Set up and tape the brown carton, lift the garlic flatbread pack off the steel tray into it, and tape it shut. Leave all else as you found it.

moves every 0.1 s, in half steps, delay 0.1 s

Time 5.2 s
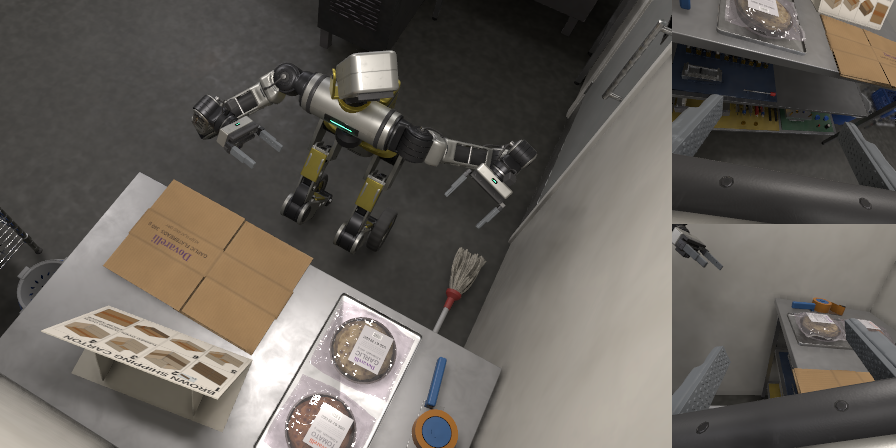C564 R480834460578507438446458427110e427894526 L611848431433550445429479567110e659884494

hold
R500496500 L500496500
R500488500e500488500 L500488500e500488500
R500476500e500476500 L500476500e499476502
R500466500e500466500 L500464500e500464500
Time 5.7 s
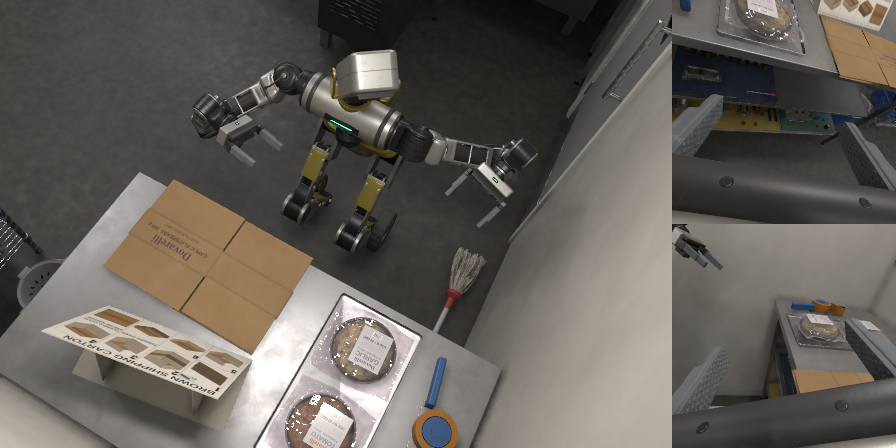C564 R480832459578507438446458427110e427893526 L611846431433550445429479567110e659883494

R500456500e499456497 L500456500e502458496
R500452500e499454497 L500454500e502454496
R500454500e499456497 L500454500e501456498
R500458500e500458500 L500458500e501460498
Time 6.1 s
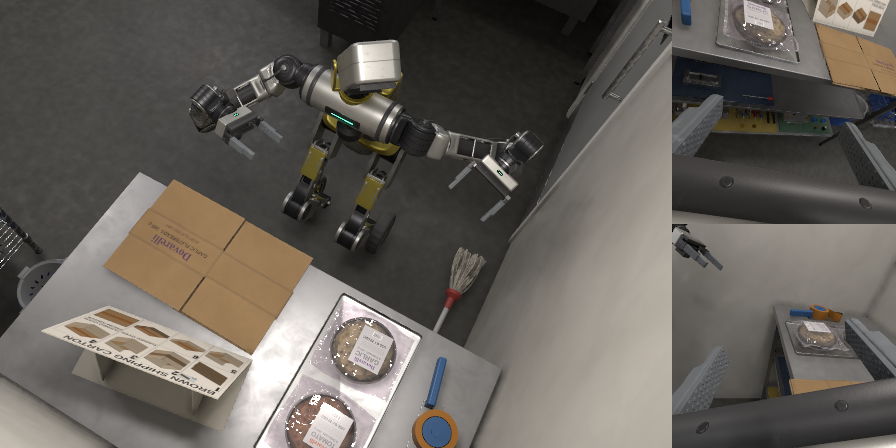C564 R480822460578507438446458427110e426884526 L611836431433550445429479567110e659874494

R500460500e500460500 L500460500e500460500
R500460500e500460500 L500460500e500460500
R500462500e500462500 L500462500e499462502
R500462500e500462500 L500462500e500462500
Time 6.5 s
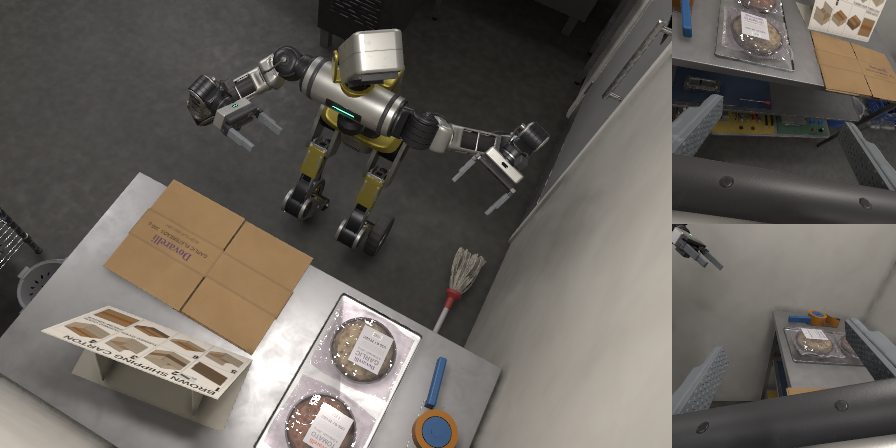C564 R480813460578507438446458427110e426874525 L611827431433550445429479567110e659864493

R500464500e499464502 L500464500e499464502
R500462500e500462500 L500462500e500462500
R500462500e500462500 L500462500e500462500
R500462500e500464500 L500462500e500462500
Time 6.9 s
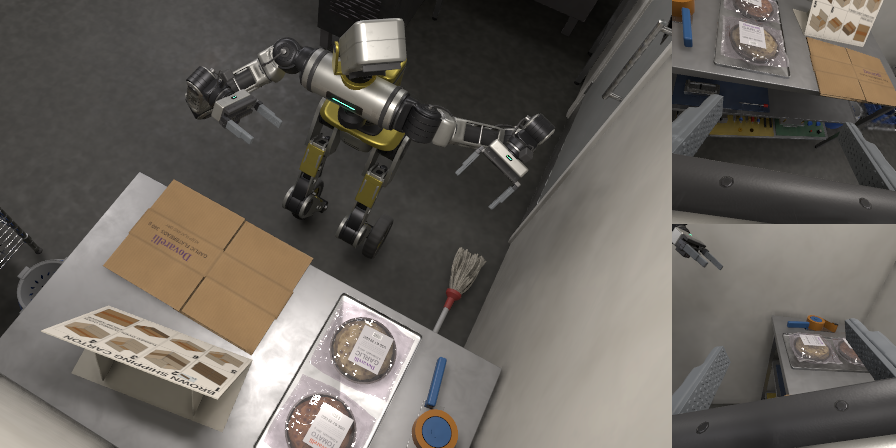C564 R480805460578507438446458427110e426866526 L611818431433550445429479567110e659856493

R500464500e500464500 L500462500e500464500
R500464500e500464500 L500464500e500464500
R500464500e500464500 L500466500e499466502
R500466500e501464503 L500466500e499466502
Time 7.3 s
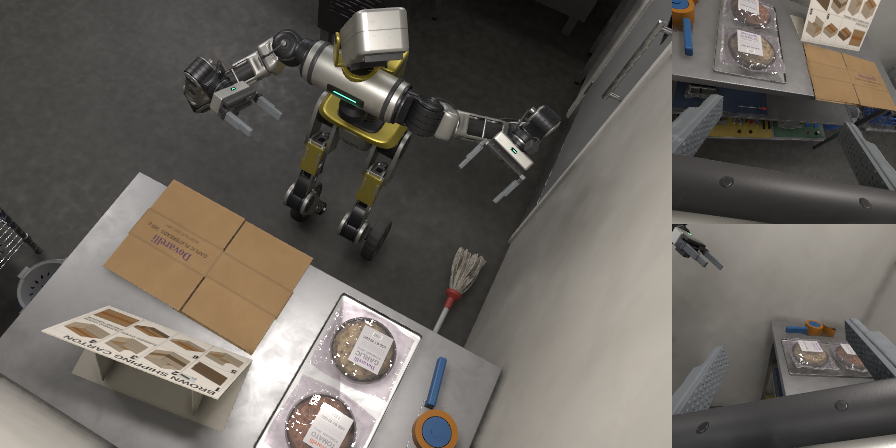C564 R480796460578507438446458427110e426858525 L611810431433550445429479567110e659848493

R500472500e502470505 L500472500e497468507
R500482500e502480505 L500482500e499478508
hold
hold
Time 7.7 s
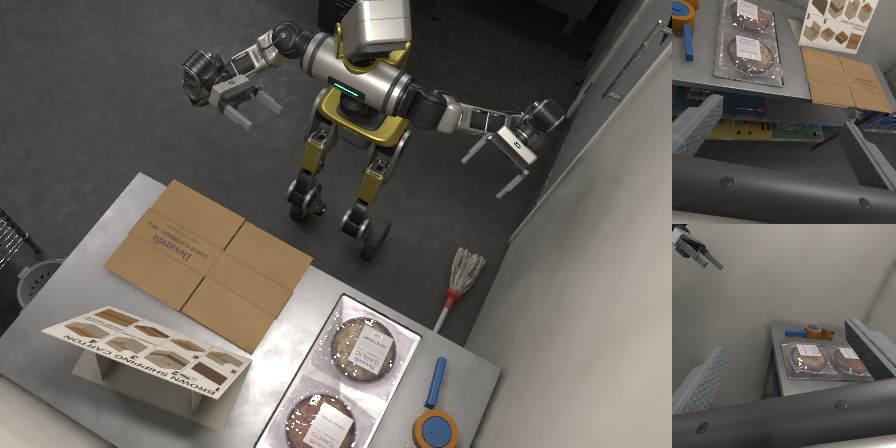C564 R480791460578507438446458427110e427851526 L611805431433550445429479567110e659841495

hold
hold
hold
B502500500
B510500502
